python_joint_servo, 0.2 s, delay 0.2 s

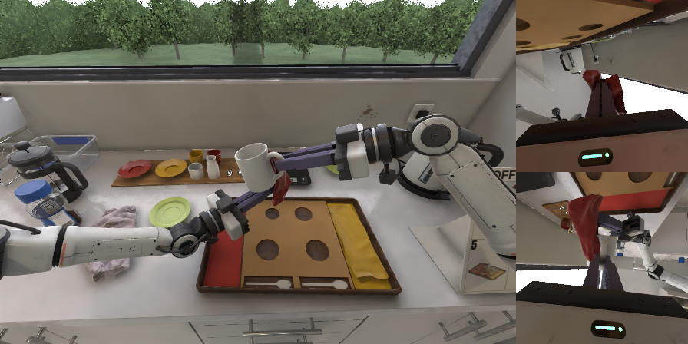R joints 42 42 -26 109 92 -65 155, 519 -81 260, 34 84 -42, -92 38 2, 13. L joints 71 31 -111 90 -90 -35 -18, 569 -61 136, 56 -83 7, 83 56 1, 2. Torso joints 398. Base. Head -3 39. Camera 156 -5 529, 78 -4 -63, -5 -100 0
right.servo_j([0.742, 0.740, -0.447, 1.906, 1.601, -1.131, 2.702])
right.gripper.move(0.013)
left.servo_j([1.231, 0.532, -1.934, 1.563, -1.564, -0.616, -0.308])
left.gripper.move(0.002)
torso.move(0.398)
base.move(0.000, 0.000, 0.000)
head.move(-0.053, 0.680)

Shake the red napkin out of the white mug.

right.servo_j([0.737, 0.748, -0.427, 1.922, 1.617, -1.118, 2.695])
right.gripper.move(0.000)
left.servo_j([1.226, 0.535, -1.942, 1.559, -1.548, -0.595, -0.315])
left.gripper.move(0.000)
